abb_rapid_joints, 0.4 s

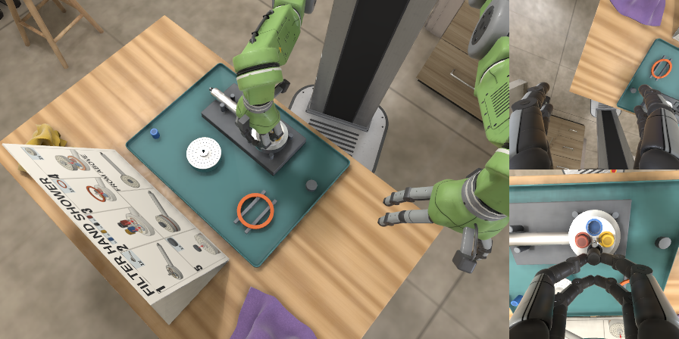R joints -4 -13 57 67 122 146 57, 484 -170 97, 0 0 -100, 36 93 0, 14, tips 18 -15 146, 18 15 146, -18 5 142, -18 -6 143. L joints -1 35 58 25 107 163 -162, 633 188 294, 0 0 -100, 0 -100 0, 126, tips 18 74 147, 18 -74 147, -18 -74 147, -18 74 147. Torso joints 804. Base. Camera 869 -19 887, -35 -15 -92, -37 93 -1
T_ROB_R: MoveAbsJ [-3.9,-12.9,57.2,67.4,121.6,145.9,56.6], vmax, fine, tool0;
T_ROB_R: g_MoveTo 13.9;
T_ROB_R: Set_thumb [18.1,-14.7,145.9];
T_ROB_R: Set_index [18.4,15.2,145.7];
T_ROB_R: Set_middle [-18.4,5.3,142.2];
T_ROB_R: Set_ring [-18.4,-5.8,142.7];
T_ROB_L: MoveAbsJ [-1.0,35.0,58.0,24.9,106.8,162.8,-162.2], vmax, fine, tool0;
T_ROB_L: g_MoveTo 126.1;
T_ROB_L: Set_thumb [18.4,74.0,146.6];
T_ROB_L: Set_index [18.4,-74.1,146.5];
T_ROB_L: Set_middle [-18.4,-74.1,146.5];
T_ROB_L: Set_ring [-18.4,74.1,146.5];
Set_torso [803.6];
Set_base [0.0,0.0,0.0];

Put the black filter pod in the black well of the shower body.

T_ROB_R: MoveAbsJ [-4.1,-12.9,55.9,68.4,122.5,144.5,57.8], vmax, fine, tool0;
T_ROB_R: g_MoveTo 0.0;
T_ROB_R: Set_thumb [18.1,0.3,139.3];
T_ROB_R: Set_index [18.4,-6.4,136.3];
T_ROB_R: Set_middle [-18.4,-6.0,136.5];
T_ROB_R: Set_ring [-18.4,5.3,137.0];
T_ROB_L: MoveAbsJ [-1.0,35.1,57.9,24.8,106.8,162.8,-162.2], vmax, fine, tool0;
Set_base [0.0,0.1,0.0];
